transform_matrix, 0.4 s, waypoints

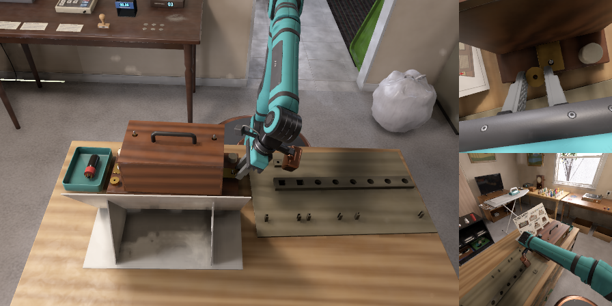R 565 -204 65, -6 -45 -89, -99 12 0, 25. Camera 1329 -368 954, -68 11 -72, 11 99 5
matrix: -0.104 -0.993 -0.055 0.565 -0.883 0.117 -0.454 -0.204 0.457 0.002 -0.889 0.065; gripper: 0.025

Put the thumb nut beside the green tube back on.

matrix: -0.104 -0.993 -0.058 0.549 -0.885 0.119 -0.451 -0.192 0.455 0.004 -0.891 0.065; gripper: 0.000
